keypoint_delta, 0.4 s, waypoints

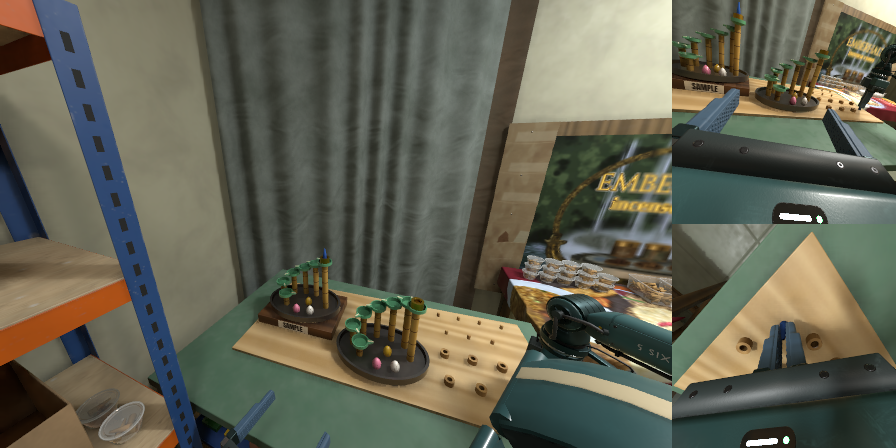R 445 492 347, 0 100 0, -75 0 -67, 7. L -70 421 251, 54 -7 84, 84 0 -54, 110. Base. Head -38 18. Camera 532, 0 31 95, 100 0 0

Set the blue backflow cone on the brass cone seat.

R491439504497499497504499503
